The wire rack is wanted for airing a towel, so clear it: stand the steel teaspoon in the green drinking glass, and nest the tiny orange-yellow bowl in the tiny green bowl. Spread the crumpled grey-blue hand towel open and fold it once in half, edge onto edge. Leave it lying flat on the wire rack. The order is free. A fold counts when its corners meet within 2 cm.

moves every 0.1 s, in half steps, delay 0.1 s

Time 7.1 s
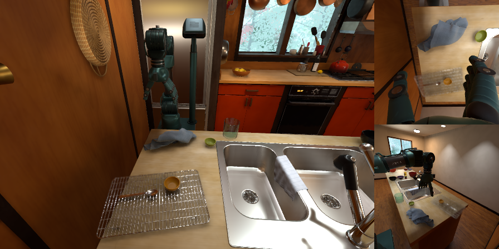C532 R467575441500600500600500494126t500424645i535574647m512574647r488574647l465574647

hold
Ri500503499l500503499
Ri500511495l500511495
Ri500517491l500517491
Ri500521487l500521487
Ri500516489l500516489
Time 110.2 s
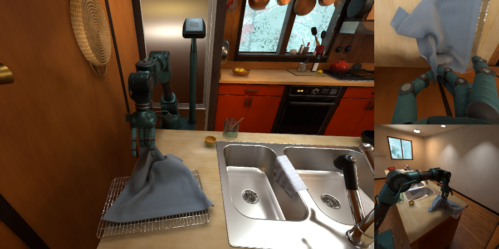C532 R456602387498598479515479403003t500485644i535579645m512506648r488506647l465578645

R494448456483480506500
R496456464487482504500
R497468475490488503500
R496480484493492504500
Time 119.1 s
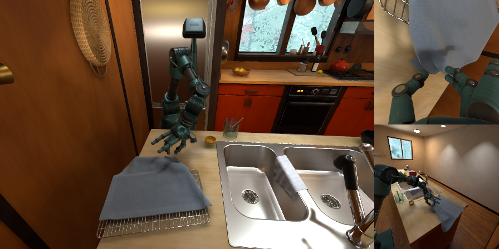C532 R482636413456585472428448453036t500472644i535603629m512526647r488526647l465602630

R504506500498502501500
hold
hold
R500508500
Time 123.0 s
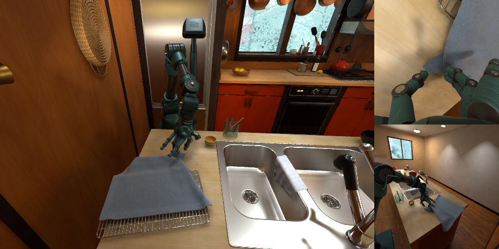C532 R492642425485598487425480437034t500473645i535602630m512524646r488524646l465602630

R506538508509514487500t500508498i500498501m500495499r500495499l500497503
R503532505506508490500t500502500i500502498m500499500r500499500l500499500
R503522501t500505499i500502498m500497500r500497500l500499500
R501514502t500498501i500504496m500502501r500502501l500503497
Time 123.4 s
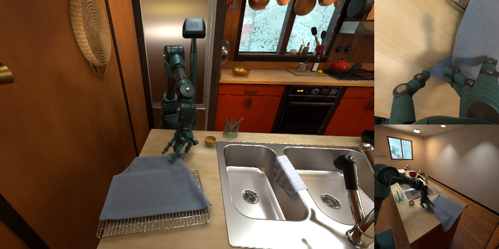C532 R493650427492599494419490443027t500476644i535598633m512521646r488522646l465600632

Rl500502498
R500504500l500502498
Rt500497501l500502498
Rt500496501
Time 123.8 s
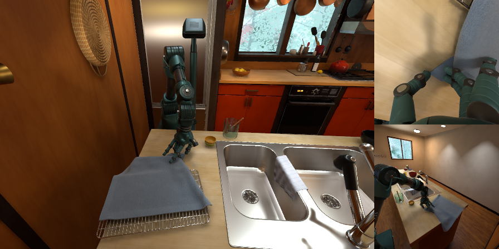C532 R493651427492600494419490443027t500477644i535597634m512522647r488522647l465597634

Rt500499501i500505495m500499500r500499500l500506495
Rt500503501m500495500r500495500
hold
Rt500504500m500495500r500495500
Rt500505500m500495500r500495500
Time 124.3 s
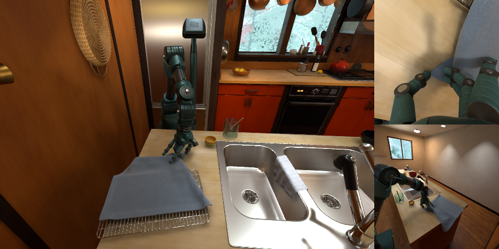C532 R494650427492600494419490443022t500478644i535598634m512519647r488519647l465602630

Rt500505500m500495500r500495500
Rm500495500r500495500
Rt500505500m500494500r500495500
Rt500505500m500494500r500494500
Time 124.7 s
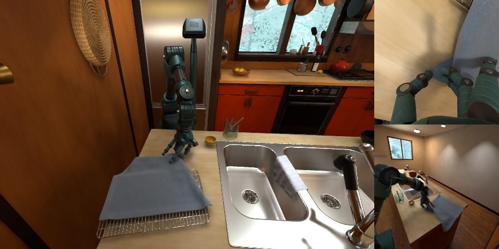C532 R493651427492600494419490443014t500482644i535598634m512514647r488514647l465602629

Rm500494500r500494500
Rt500505500m500494499r500494499
Rt500505500m500494499r500494499
Rt500505500m500494500r500494500
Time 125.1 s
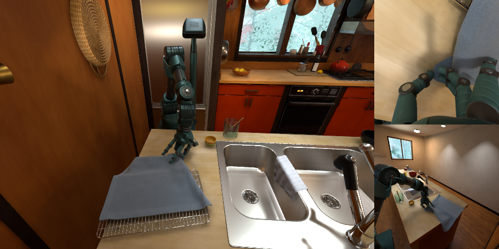C532 R493650427492599494419490443004t500487644i535598634m512509647r488509647l465602629

Rt500505500m500495500
Rt500505500m500494500r500495500
Rt500505500m500494500r500494500
Rt500505500m500495499
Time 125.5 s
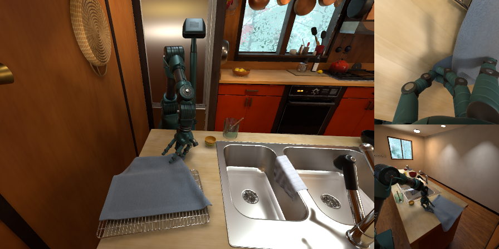C532 R493650427492599494419490443000t500491645i535598634m512505648r488505647l465602629

Rt500506500m500498499r500496499
Rt500504498m500495498r500496498
Rt500508496i500503498m500491496r500492496l500498502
Rt500512494i500499500m500488495r500488495l500495505
Rt500513493i500496503m500489495r500488495l500492507
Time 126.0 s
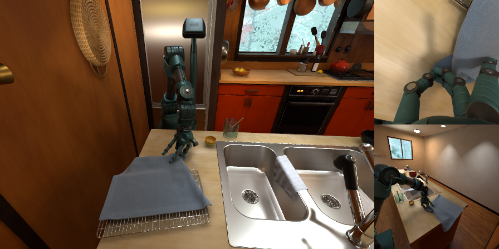C532 R494650427492599494419490443000t500494645i535599633m512500646r488501646l465602630

Ri500494505l500493506
R498502501i500493505l500494505
R498498501i500493505l500494504
R497486499i500494504l500495503
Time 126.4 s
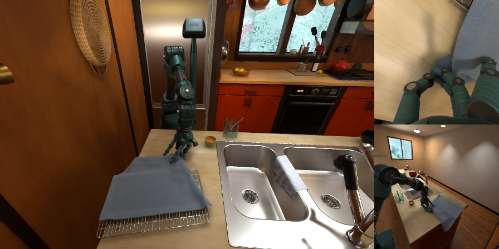C532 R493650427492599494419490443000t500495644i535592638m512500646r488500646l465593637

R496474496i500494504l500497502
R492462493l500495503
R491456491l500494503
R492462493i500499500l500496502
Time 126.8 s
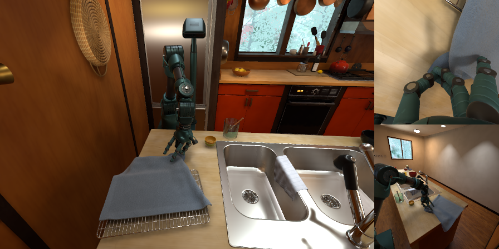C532 R492644426492599494419490443000t500495644i535585642m512500646r488500647l465587641

R496474496l500496502
R496486497t500499500i500504497m500504500r500504500l500501499
R499496498i500508495l500508495
Ri500511492l500513491
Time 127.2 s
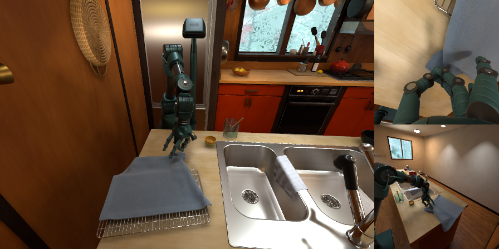C532 R491640425492599494419490443000t500494644i535586641m512502647r488502647l465584642

Ri500511492l500513491
Ri500508494l500509493
Rt500500499
Rl500502499
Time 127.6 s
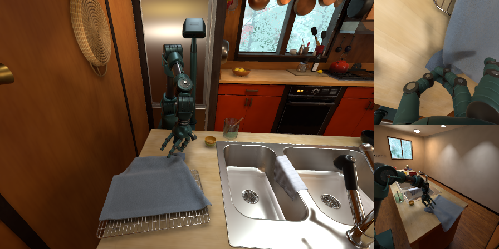C532 R491640425492599494419490443000t500495644i535598633m512503646r488503646l465598633

Ri500500501
Ri500498501m500500499l500498502
Rt500501500i500497502r500500499l500496503
Ri500499501
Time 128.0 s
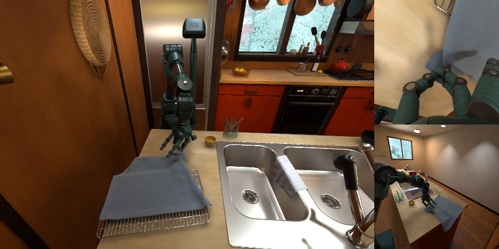C532 R491640425492599494419490443000t500495643i535597634m512503646r488503646l465598633

R500500500500498500500t500499500i500504497m500502500r500502500l500499501
R498502501500490500500t500490501i500507494m500510501r500510501l500503498
R499506503500480500500t500480501i500506495m500519501r500519501l500505495
R500510504500468500500t500478501m500519501r500519501l500505495
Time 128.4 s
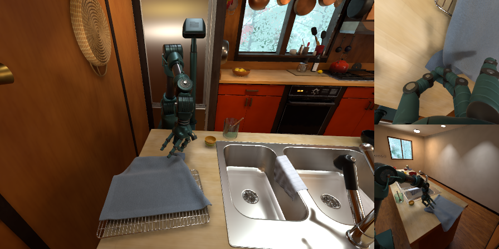C532 R491640425492599494422490439000t500492643i535598633m512508646r488508646l465598633

R500512504502460499500i500504496m500514501r500514501
R497514504502458499500t500490500m500507500r500507500
R497514504500458500500i500502498m500502500
R498514505500458500500t500498500i500504496l500504496
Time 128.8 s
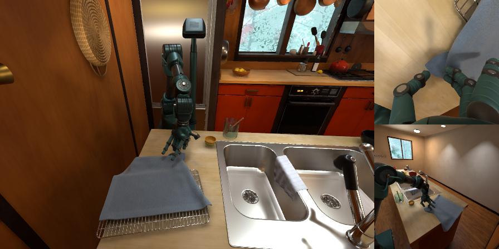C532 R491643426494600493442491419032t500474644i535599632m512525647r488524647l465598633

R500512504500456500500i500504496
R498514505500456500500t500501500r500499500
R498514505499458498500
R499514503499462498500l500504496
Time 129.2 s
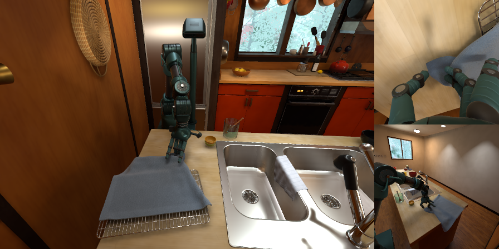C532 R491646427497600491469490405033t500473644i535599632m512525647r488525647l465598633

R499516503500468500500
R499520503500480500500l500506494
R501520502500490500500
R500516500
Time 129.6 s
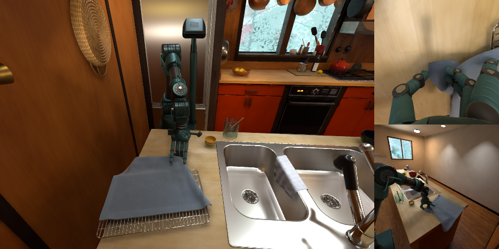C532 R491649427499600490489490401032t500474644i535599632m512525647r488524647l465598633

R500510500l500504496
R498504501500500500500
hold
Rt500499501
R500504500
Rt500503500i500504497m500496500r500496500l500504496
Rt500504500m500495500r500495500
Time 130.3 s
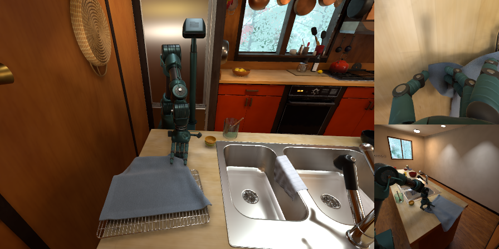C532 R491650427499600490490490401032t500474644i535599632m512524647r488524647l465598633

Rt500505500m500495500r500495500
Rm500495500r500495500
Rt500504500m500495500r500495500
Rt500504500m500495500r500495500
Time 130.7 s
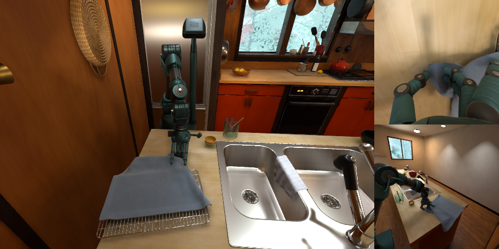C532 R491650428499600491490490401023t500478644i535603629m512519647r488518647l465598633

Rt500504500m500494500r500495500
Rt500504500m500494500r500494500
Rt500504501m500494500r500494500
Rt500504501m500494500r500494500
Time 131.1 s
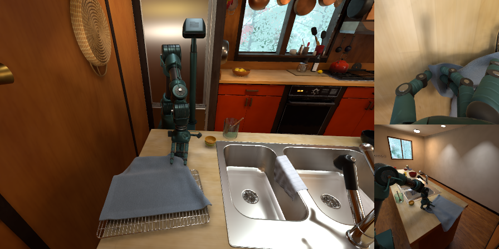C532 R491651427499600490490490401014t500481644i535603629m512513647r488513647l465598633

Rt500505500m500494499r500494499
Rt500506500m500494500r500494500
Rt500506500m500494500r500494500
Rt500506500m500494500r500494500
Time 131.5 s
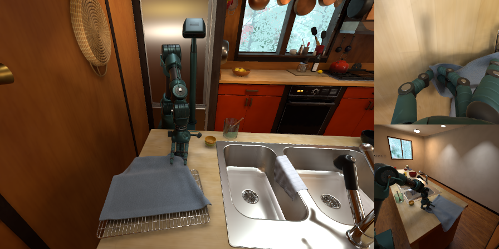C532 R491650427499599490490490401004t500486645i535603629m512508647r488508647l465598633

Rt500506499m500493499r500493499
Rt500505498m500495498r500495498
Rt500510496i500497503m500491496r500491496l500502498
Rt500515493i500494505m500488494r500487494l500499501
Rt500516493i500494505m500487494r500486494l500496503
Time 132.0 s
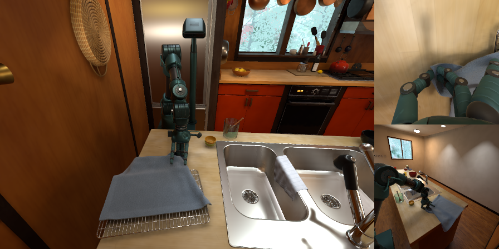C532 R491650427499599490490490401001t500487645i535600631m512506647r488506648l465597634

R499502503i500494505l500495504
R498494501i500494505l500495504
R498482496i500494505l500494504
R496470493i500494504l500496502
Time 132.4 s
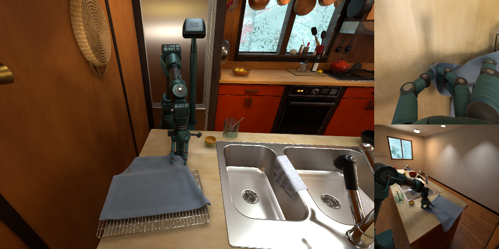C532 R490649427499600490490490401001t500487645i535593637m512506647r488506648l465591639

R496458491i500496503l500498502
R496458491i500497502l500496502
R498468492i500497502l500494503
R499480494i500499501l500495503
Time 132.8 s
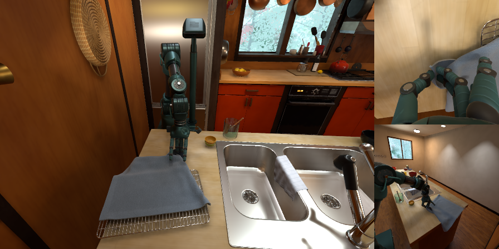C532 R490641425499600490489490401001t500487645i535589640m512506647r488506648l465586642

Ri500499501l500495502
Rl500496502
R500500500i500500499
Ri500501499l500497501
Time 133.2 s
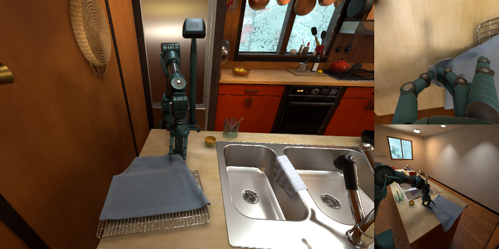C532 R490640425499600490489490401001t500487645i535587641m512506647r488506648l465580644

R500496500i500499500l500497501
R502488499502500499500i500495503
R505474502504498500500
R506462504506498499500i500495502
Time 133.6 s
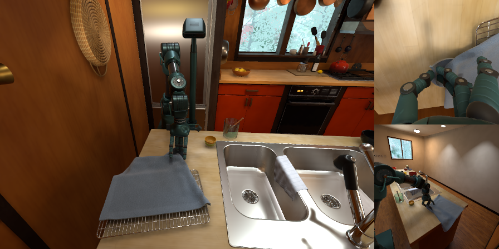C532 R490637425499600492490492401001t500487645i535584643m512506647r488506648l465578645

R510452506509496500500i500498501
R514450511511494499500i500498501
R522460518509492500500i500497501
R526478525506490499500i500498501
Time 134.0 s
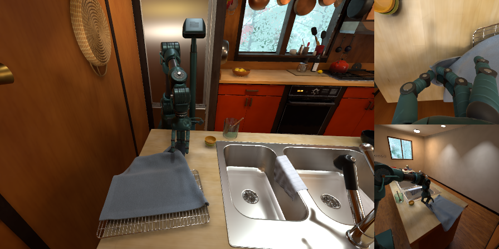C532 R493627428500600498494498400000t500487645i535581644m512506647r488506648l465578645

R531502531504488500500i500498501
R532522538502486499500i500498501
R532534538502486499500
R526542534502488499500i500499500
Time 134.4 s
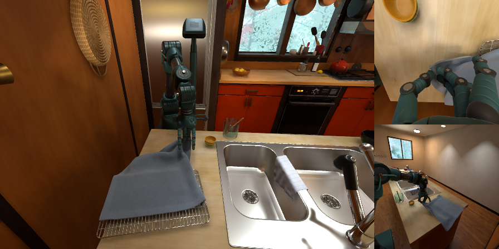C532 R500631435500600500503500400000t500487645i535578645m512506647r488506648l465578645

R523546529500490500500
R520548526500490500500
R518546522500492500500
R516540519500492500500
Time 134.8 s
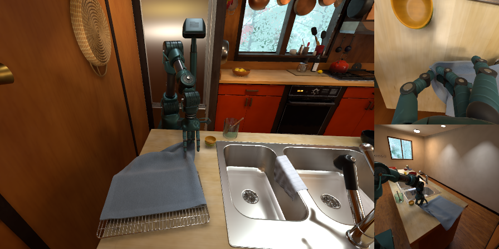C532 R504641440500600500510500401000t500487645i535578645m512506647r488506648l465578645

R512530516500494500500
R508520512
R503512505500498500500
hold
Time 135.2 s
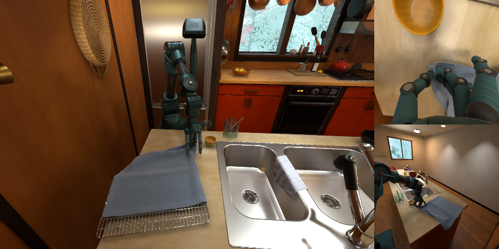C532 R506645443500600500513500401000t500487645i535578645m512506647r488506648l465578645

hold
hold
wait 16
R504490498
R507476496
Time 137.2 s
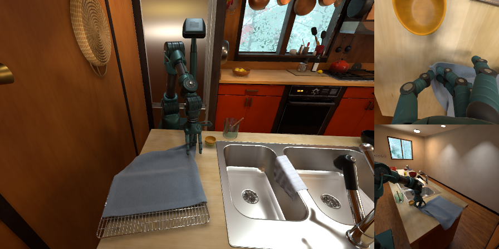C532 R506645443500600500514500401000t500487645i535578645m512506647r488506648l465578645

R510458493
R513444485
R517430476
R522422467
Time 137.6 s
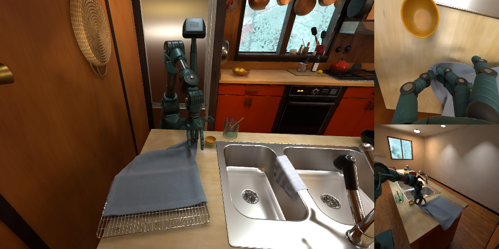C532 R509634440500600500514500401000t500487645i535578645m512506647r488506648l465578645

R524422454499500498500
R524426446
R523430437495500498500
R521436434492500497500
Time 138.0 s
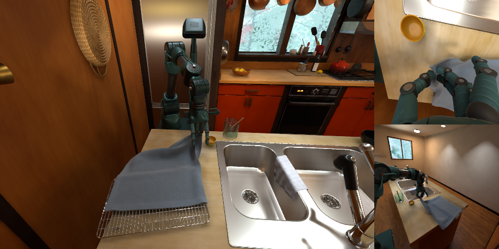C532 R514618429501600498514498401000t500487645i535578645m512506647r488506648l465578645

R518444429489500496500
R518448424487500495500
R517456431487500495500
R515464444489500496500
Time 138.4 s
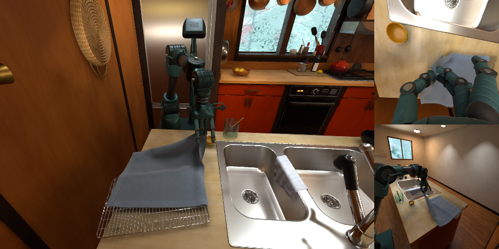C532 R518607414504599490513490401000t500487645i535578645m512506647r488506648l465578645

R508474458491500495500
R505484473
R503490487496500500500
hold
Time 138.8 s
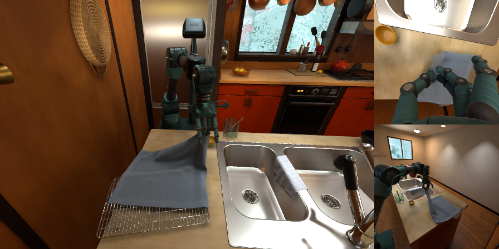C532 R519603408505599486513485402000t500487645i535578645m512506647r488506648l465578645

hold
hold
hold
R500500500
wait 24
R502504508502500499500
R505506520504500500500
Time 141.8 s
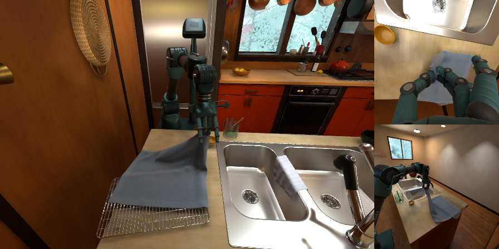C532 R519602408505599485513485402000t500487645i535578645m512506647r488506648l465578645

R509510536505500502500
R514516551508500503500
R519524566511500504500
R521528574511500504500
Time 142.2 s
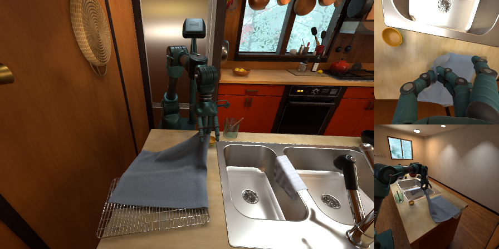C532 R521606416504599490513490401000t500487645i535578645m512506647r488506648l465578645

R521530579511498504500
R519536580511500504500
R516540577508500503500
R515540575505500502500
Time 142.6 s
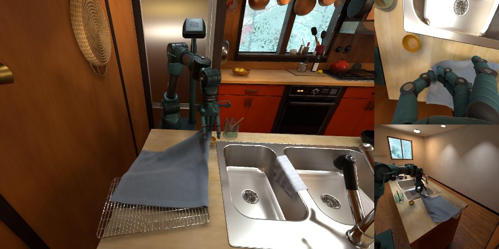C532 R525613433501600497514497401000t500487645i535578645m512505647r488506648l465578645

R512536565
R512532556504500500500
R506524539
R504516527503500501500
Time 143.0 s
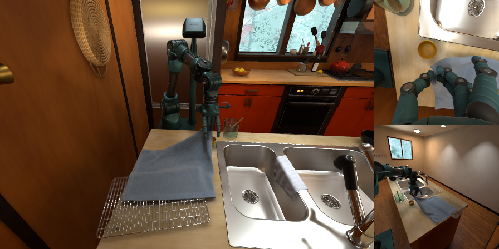C532 R528620446500600499514499401000t500487645i535578645m512505647r488506648l465578645

hold
R502502504
hold
hold
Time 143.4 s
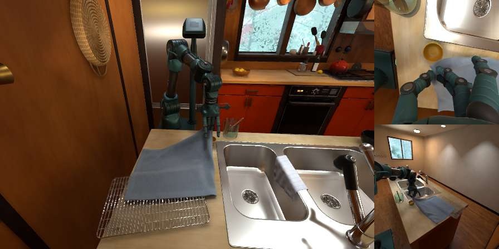C532 R528621448500600500514500401000t500487645i535578645m512505647r488506648l465578645

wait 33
R497502499
R495514498
R490530494
R484552490
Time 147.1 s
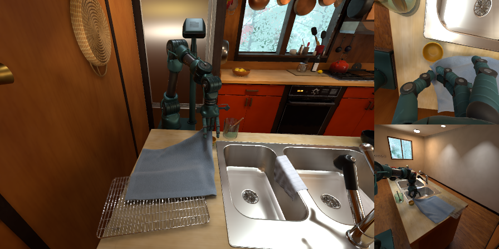C532 R527624448500600500514500401000t500487645i535578645m512505647r488506648l465578645

R477570485
R469580482
R465578479
R469566478
